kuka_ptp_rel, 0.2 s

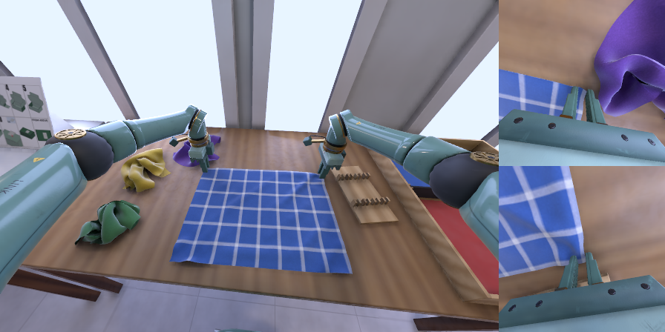R joints 93 22 -96 48 -118 94 -92, 651 -235 13, -3 0 -100, 100 0 -3, 16. L joints 94 22 -99 51 -115 93 -89, 646 221 13, -3 0 -100, 100 0 -3, 16. Torso joints 238. Base. Head 5 45. Camera 190 7 494, 70 6 -71, 9 -100 0

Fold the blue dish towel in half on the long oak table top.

R: PTP_REL {A1 0.00, A2 -0.09, A3 0.04, A4 -0.29, A5 0.20, A6 0.18, A7 -0.33}
R: GRIP(14.5)
L: PTP_REL {A1 -0.02, A2 0.16, A3 0.08, A4 0.26, A5 -0.03, A6 -0.18, A7 0.19}
L: GRIP(12.2)
